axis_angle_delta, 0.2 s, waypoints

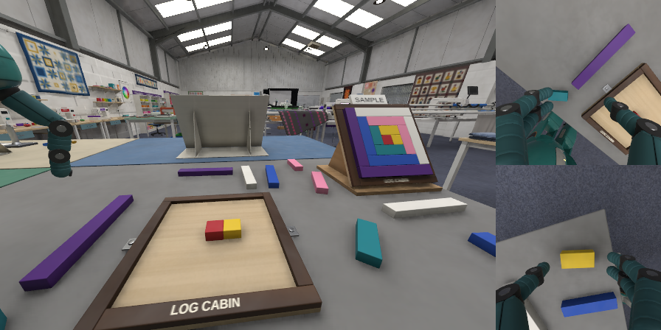R 427 -476 47, 0 0 -100, -100 1 0, 85, tips 0 -52 146, 12 51 147, -12 51 147. L 332 299 146, 1 1 -100, 82 -57 0, 75, tips 0 47 145, 12 -45 146, -12 -45 146. Base. Camera 201 11 217, 94 11 -33, 11 -99 0

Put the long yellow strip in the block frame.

right position: 0.0 0.0 -0.3; gripper: 8.6; thumb: 0.0 0.0 0.0; index: 0.0 0.0 0.0; middle: 0.0 0.0 0.0
left position: 0.0 0.0 0.0; gripper: 7.6; thumb: 0.0 0.0 0.0; index: 0.0 0.0 0.0; middle: 0.0 0.0 0.0
